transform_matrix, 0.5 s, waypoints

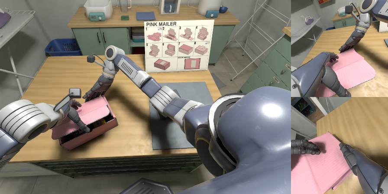R 509 -52 956, -79 37 -49, 61 54 -58, 31, tips 55 104 75, 26 145 94, 4 154 101, -17 146 97, -40 123 84. L 444 25 1017, -7 -30 -95, -100 -1 8, 96, tips 15 19 120, 21 -110 122, 4 -110 123, -13 -111 119, -28 -109 99. Base. Head -32 52. Camera 97 -39 1472, 52 -33 -79, -53 -85 0
right matrix: -0.049 0.613 -0.789 0.509 0.758 0.537 0.370 -0.052 0.650 -0.579 -0.491 0.956; gripper: 0.031; thumb: 0.055 0.104 0.075; index: 0.026 0.145 0.094; middle: 0.004 0.154 0.101; ring: -0.017 0.146 0.097; little: -0.040 0.123 0.084
left matrix: 0.036 -0.997 -0.070 0.444 -0.954 -0.014 -0.299 0.025 0.297 0.077 -0.952 1.017; gripper: 0.096; thumb: 0.015 0.019 0.120; index: 0.021 -0.110 0.122; middle: 0.004 -0.110 0.123; ring: -0.013 -0.111 0.119; little: -0.028 -0.109 0.099
base: 0.000 0.000 0.000
head: -0.560 0.906

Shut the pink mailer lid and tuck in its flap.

right matrix: -0.052 0.597 -0.801 0.500 0.756 0.548 0.360 -0.051 0.653 -0.586 -0.479 0.955; gripper: 0.017; thumb: 0.055 0.104 0.074; index: 0.029 0.140 0.101; middle: 0.005 0.152 0.103; ring: -0.018 0.145 0.097; little: -0.038 0.120 0.087
left matrix: 0.042 -0.997 -0.059 0.453 -0.954 -0.023 -0.299 0.025 0.296 0.069 -0.953 1.012; thumb: 0.017 0.008 0.124; index: 0.021 -0.110 0.121; ring: -0.012 -0.111 0.120; little: -0.028 -0.109 0.100
head: -0.559 0.906
